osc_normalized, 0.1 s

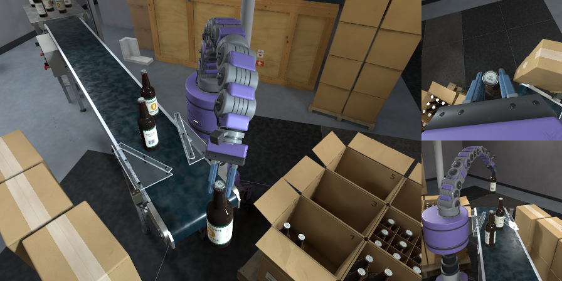R 487 652 1335, 52 41 -75, 62 -78 0, 33. Base. Camera 736 958 1875, -43 -59 -69, -81 58 0

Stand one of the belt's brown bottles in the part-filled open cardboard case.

[0.000, 0.000, 0.000, 0.000, 0.000, 0.000, 1.00, -0.016, 0.000, 0.000]
